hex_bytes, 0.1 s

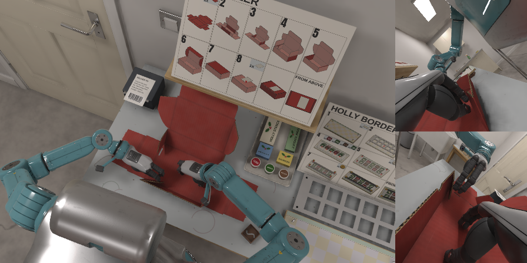R -19 1404 414, 0 100 1, -80 -1 60, 60, tips 16 9 124, 21 83 125, 4 83 125. L -139 1370 409, 48 85 -21, -77 53 35, 4, tips 15 -37 124, 22 -57 126, 4 -56 125. Base. Camera 2281, 0 92 39, 100 0 0

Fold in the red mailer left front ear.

80080080080080080063E800800800800800800800800800800800800800800800F4E800800800800800800800800800800800800
